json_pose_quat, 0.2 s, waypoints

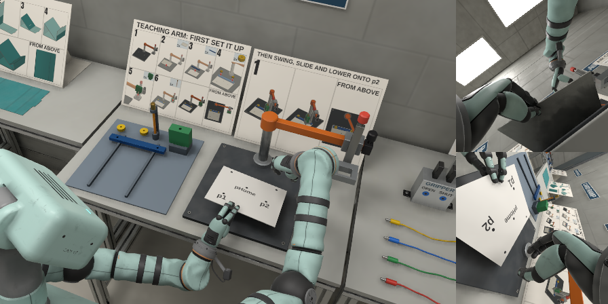R 695 -287 935, 42 -14 -90, 32 95 0, 31, tips 13 18 104, 17 62 106, 4 61 105. L 563 -185 895, 98 -22 1, 1 0 -100, 0, tips 13 -34 104, 18 -42 105, 3 -43 105. Base. Camera -83 -341 1753, 69 20 -70, 33 -94 6
{"right": {"position": [0.695, -0.287, 0.935], "rotation": [0.222, 0.159, 0.961, -0.035], "gripper": 0.031, "thumb": [0.013, 0.018, 0.104], "index": [0.017, 0.062, 0.106], "middle": [0.004, 0.061, 0.105]}, "left": {"position": [0.563, -0.185, 0.895], "rotation": [0.445, -0.437, 0.549, -0.556], "gripper": 0.000, "thumb": [0.013, -0.034, 0.104], "index": [0.018, -0.042, 0.105], "middle": [0.003, -0.043, 0.105]}, "base": [0.000, 0.000, 0.000]}

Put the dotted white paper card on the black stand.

{"right": {"thumb": [0.013, 0.018, 0.105]}, "left": {"position": [0.562, -0.185, 0.877], "rotation": [0.436, -0.452, 0.562, -0.538], "thumb": [0.019, -0.067, 0.084], "index": [0.015, -0.018, 0.092], "middle": [0.005, -0.031, 0.097]}}
